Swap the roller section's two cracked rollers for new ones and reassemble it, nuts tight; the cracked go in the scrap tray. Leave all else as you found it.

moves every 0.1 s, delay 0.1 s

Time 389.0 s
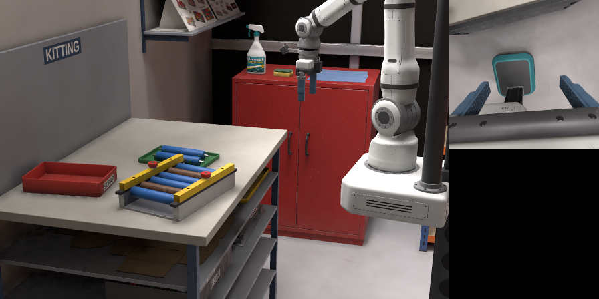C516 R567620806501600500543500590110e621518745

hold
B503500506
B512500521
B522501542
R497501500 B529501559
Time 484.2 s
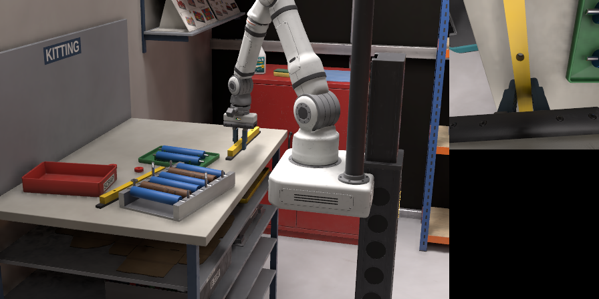C516 R512674828500600499406500534020e537532796

R501520500
R501519500
R500515500
R500511500
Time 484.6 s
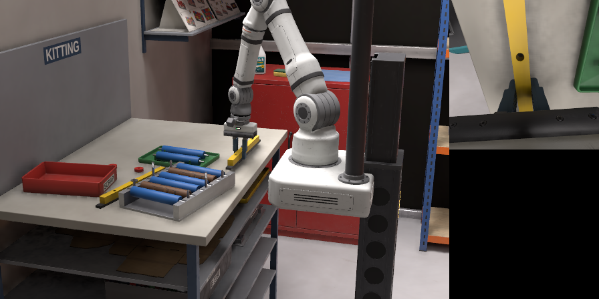C516 R512681828500600500406500534020e532537802

R500505500
hold
hold
R500499500
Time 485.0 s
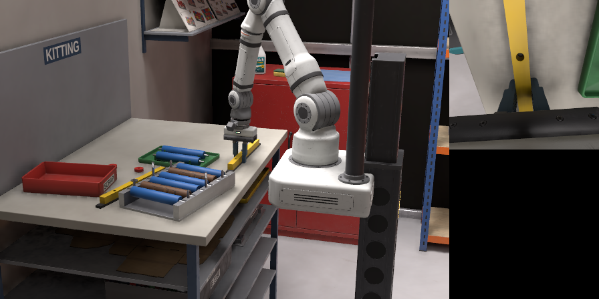C516 R512685827500600500406500534020e531538804

hold
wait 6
R500500500500500500512
hold
hold
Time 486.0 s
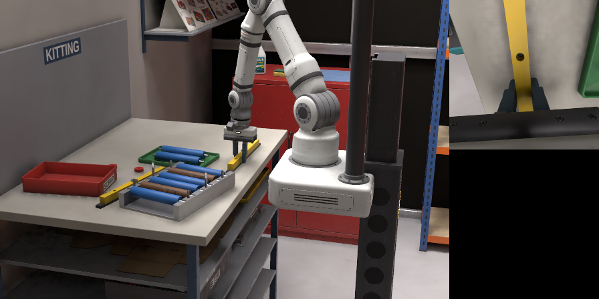C516 R512685827500600500406500534022e531538804

hold
R500497500
R500487500
R500475500
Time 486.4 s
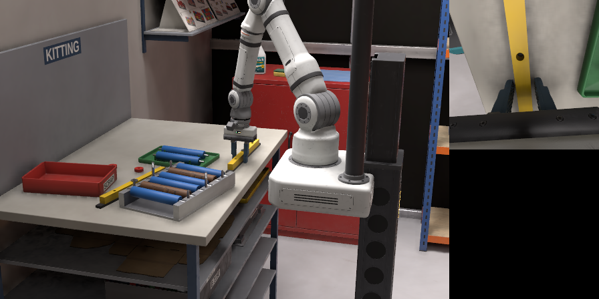C516 R512684828500600500406500534032e531538804

R501461500
R500452498
R496449491
R491454481500504500507
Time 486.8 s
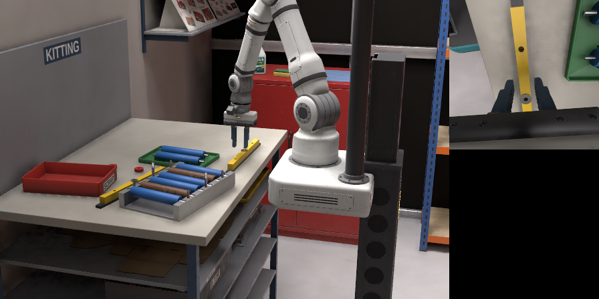C516 R512668827500600500406500534032e539530794

R485467469500520500500
R480481459499536500500
R475493448499544500500
R471498441499545500500
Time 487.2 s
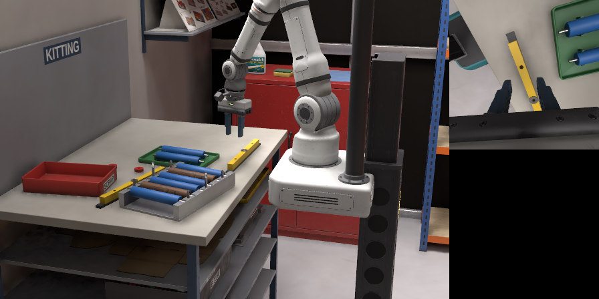C516 R505656814500600500422500562039e545523778

R469501437499545501500
R469501437499546501500
R470501437499546501500
R470501437498545500500
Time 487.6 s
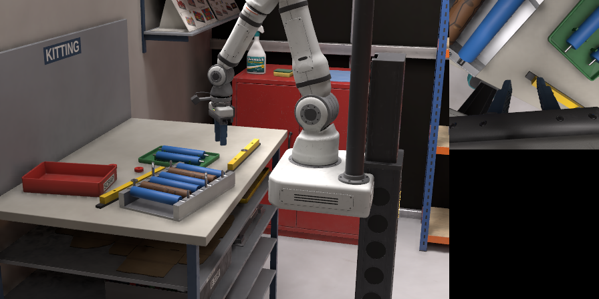C516 R493656790500600501473499596039e543522768

R470501438498544501500
R472503442498542501500
R477507451499536501500
R483514463499528500500
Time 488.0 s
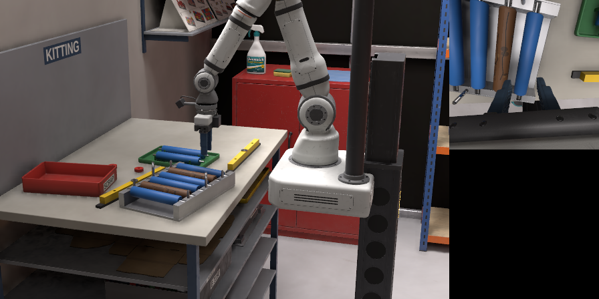C516 R482657766500600501532499595039e537523760

R489521479499516500500
R494524490
R498516497
hold
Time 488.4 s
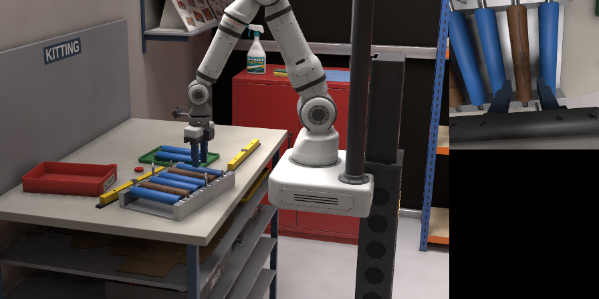C516 R478664759500600501550499587039e528526757

hold
hold
R500502500
R499508500499501500500
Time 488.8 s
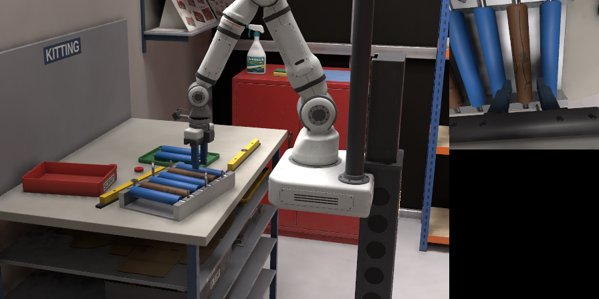C516 R478665759500600501549499587039e526527757

R499516499
R498520499
R499520499
R500518500
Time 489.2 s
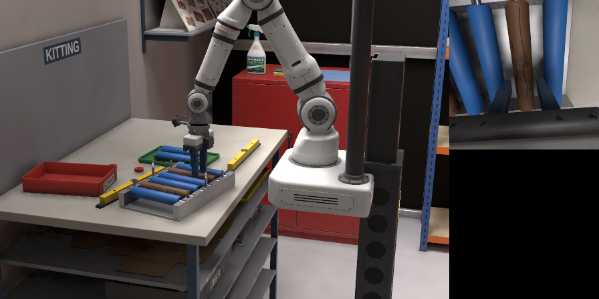C516 R478671758500600500550500586039e521529757

R501515500
R500509500
R500503500
hold
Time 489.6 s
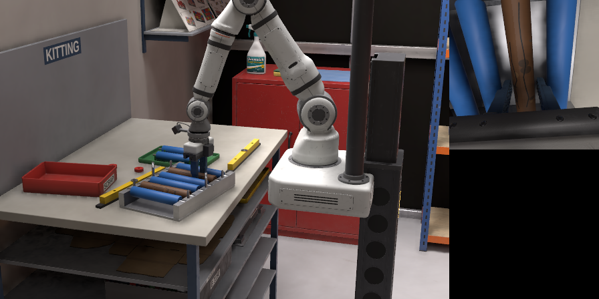C516 R478676758500600500550500587039e515533758

R500500500500500501479
R500500500
R500500500500500500500
hold
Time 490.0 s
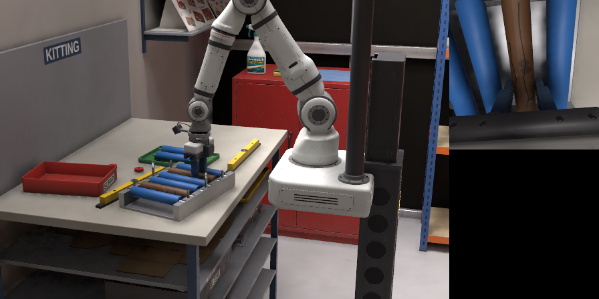C516 R478676758499600500550501587031e515533758

hold
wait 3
R501488500
R501474500
R500459500
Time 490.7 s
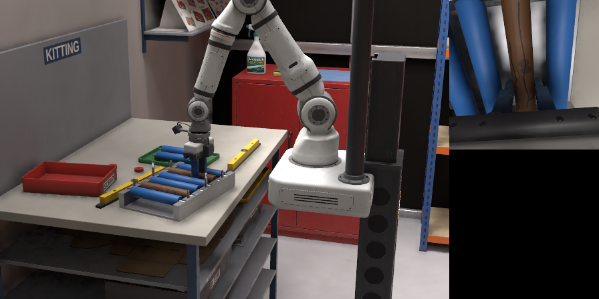C516 R478675758500600500550500587031e516532758

R499452500
R493453500
R485460501500499500500
R470475501500496500500
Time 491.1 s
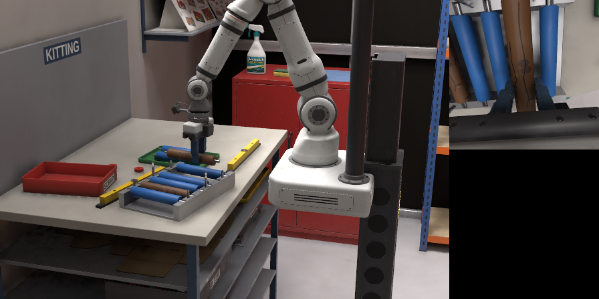C516 R477658758499600500550500586031e532524757

R455489502500494500500
R443498502500493500500
R436500503500493500500
R434500503500493501500
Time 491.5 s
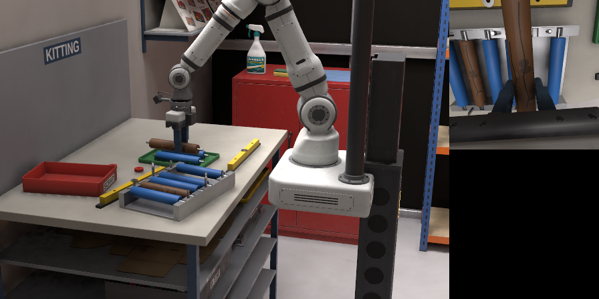C516 R464651759500600500545500589031e526527757

R433500503500492501500
R433499503500492501500
R433499503500492501500
R433499503500493501500
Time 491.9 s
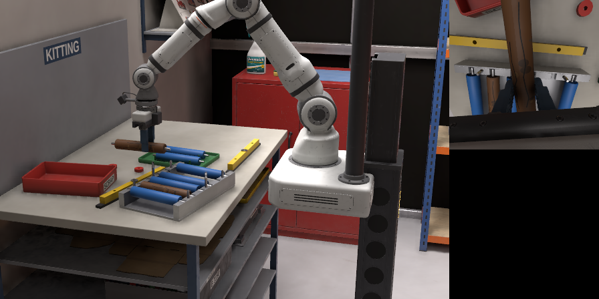C516 R434651760501600500534500594031e508537758

R433500502500493501500
R434500502500493501500
R439500502500493501500
R452499502500494501500
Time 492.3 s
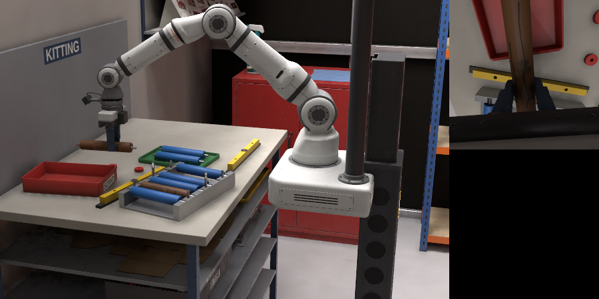C516 R407651761501600499525500597031e491553759

R467499502500496501500
R483499501
hold
hold
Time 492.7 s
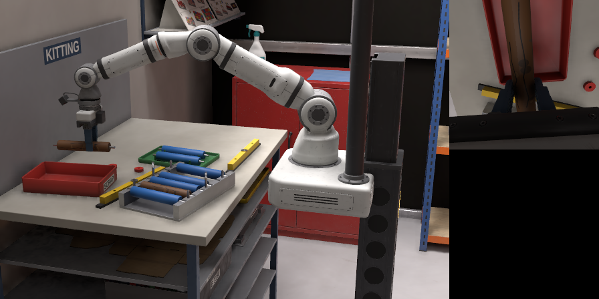C516 R392651762500600499519500598031e481567760

hold
hold
R492505500498500501500
R483512500496499502500
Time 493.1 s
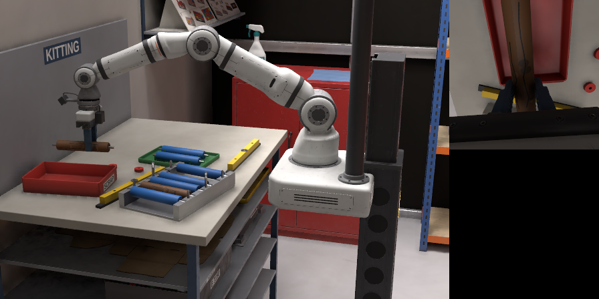C516 R392651762500600499519501598031e481567760

R473523500493499502500
R469529499492500502500
R473534499493500502500
R481536500
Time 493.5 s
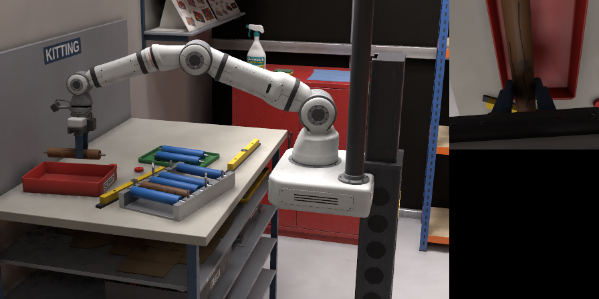C516 R383659762498600491518509598031e475581762

R491537500498500501500
R497536500
R500530500
R500523500
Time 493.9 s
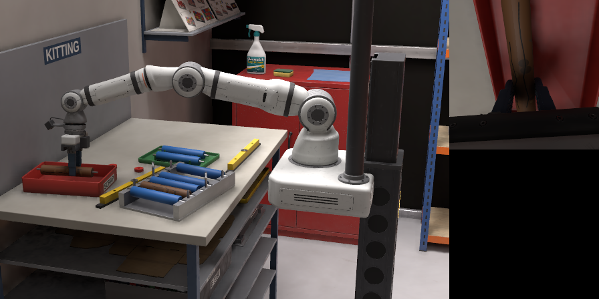C516 R378674762497599487518513598031e470596764

R500515500
R500510500
R500504500
hold
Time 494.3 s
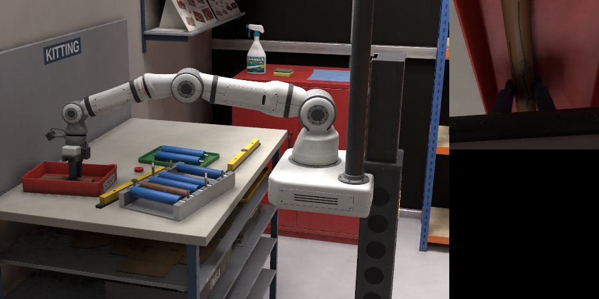C516 R378682762497599487518513598031e469600764

hold
hold
R500500500500500500510
R500500500500500500507
hold
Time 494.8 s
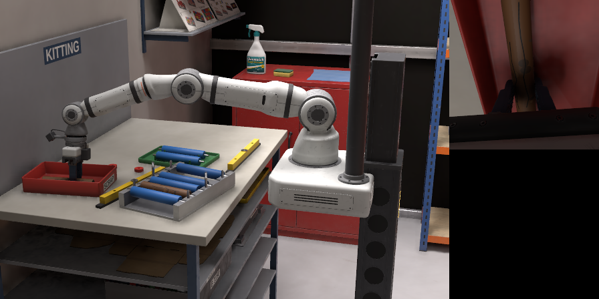C516 R378682762497599487518513598032e469601764

hold
R501493500
R501481500
R501466500
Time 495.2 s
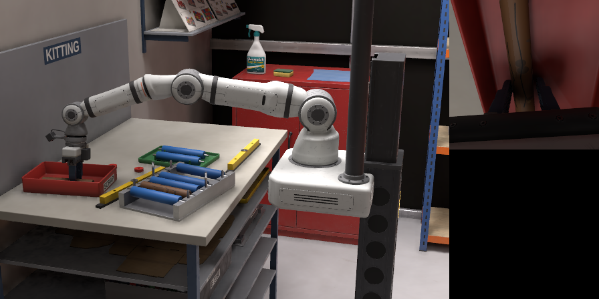C516 R378682762497599487518513598038e469600764

R501455500
R507451504500500500510
R515453511
R528463521501501499500
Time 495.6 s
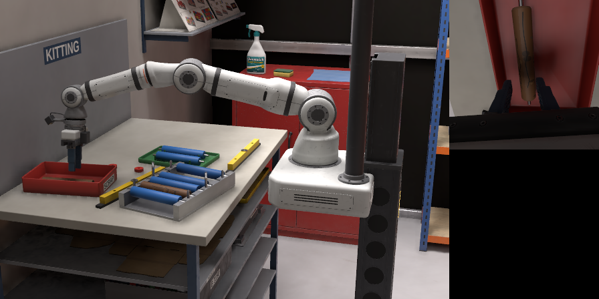C516 R379666762497599488518513598039e472590764

R541478530502504499500
R550491536503505499500
R555496539502506499500
R556499540502505498500
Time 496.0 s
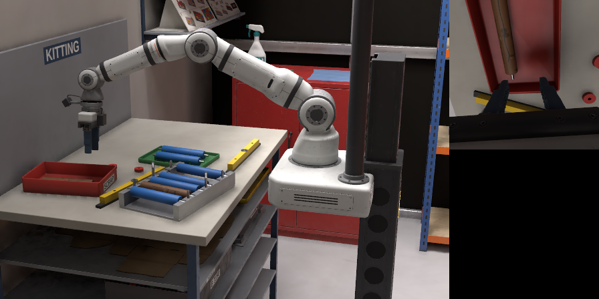C516 R393656773497599490522511597048e482567768

R556500540503505498500
R556500540503505498500
R556499540503505499500
R556500541502505499500
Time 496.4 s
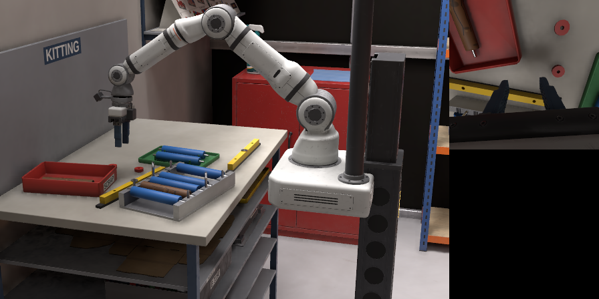C516 R416655789498600493529507595048e495551774

R556500541502504499500
R557500540503504498500
R557500540503505498500
R554502539503505499500
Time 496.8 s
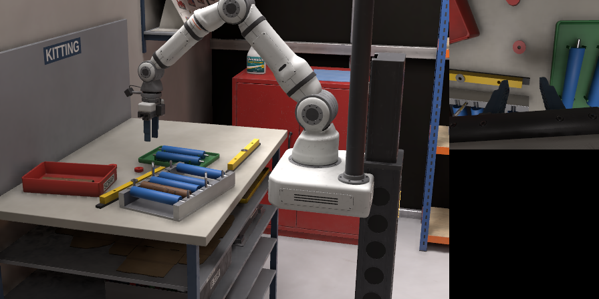C516 R439656805498600496535504594048e508541780

R550506537503505499500
R541515531503504499500
R530528522502503499500
R518535513
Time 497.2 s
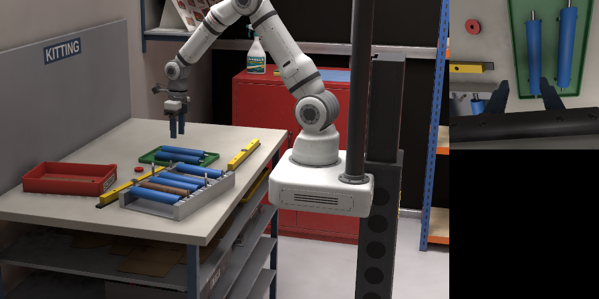C516 R457657818499600499541501591048e518536785

R508534507
R503523502
R501511500
hold
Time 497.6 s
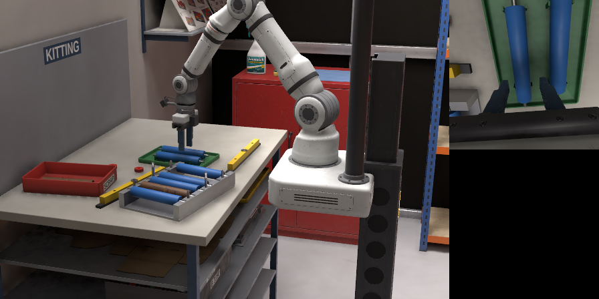C516 R463670823499600500542500591048e514541791

hold
R497507499
R496515498499500499500
R496519498
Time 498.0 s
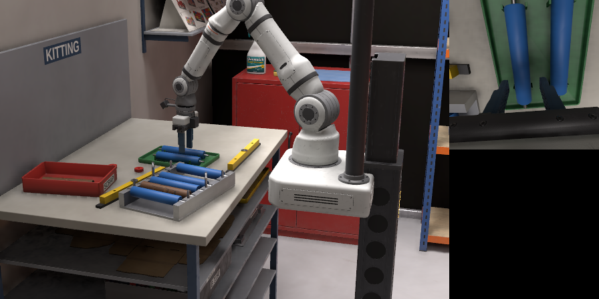C516 R463672823499600501542500591048e513542791

R498518499
R500517499
R501515499
R501509500
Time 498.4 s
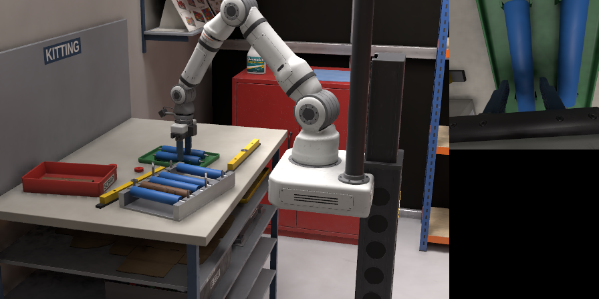C516 R462680822500600500542500591048e509546793

hold
hold
R500500500500500501470
hold
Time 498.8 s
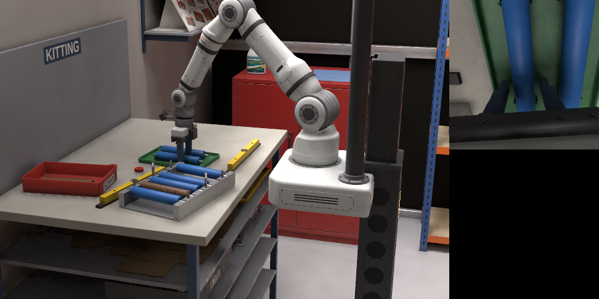C516 R463682822500600500542500591048e508547794

hold
hold
hold
hold
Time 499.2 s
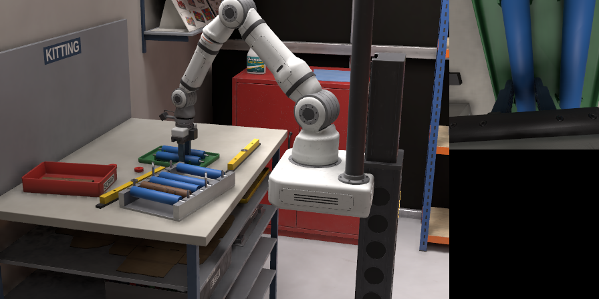C516 R462682822499600500542501591031e508547794

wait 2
R500488500
R500476500
R500461500
R500453499
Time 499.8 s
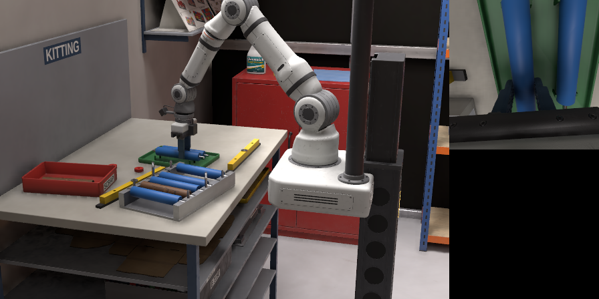C516 R462678822500600500542501591031e510545793

R501449496
R503451489
R506460475
R509471461500501499500
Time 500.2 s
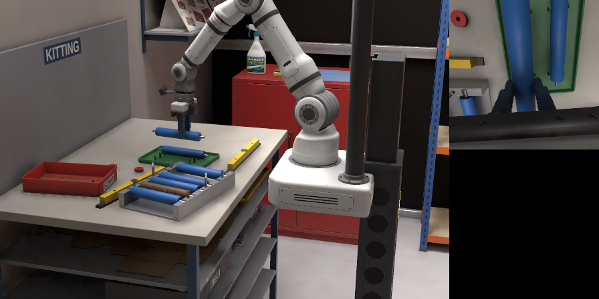C516 R463657819499600500542500591031e520535786

R512484447500502499500
R514494441500503500500
R515499437499503500500
R516500436499503500500
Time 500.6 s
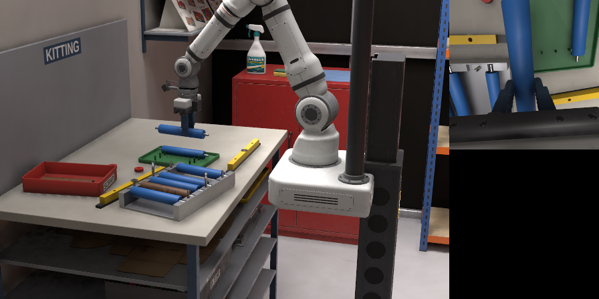C516 R468651798500600501545499589031e528528774

R516499436
R515499437499502500500
R514500441499503500500
R512503448
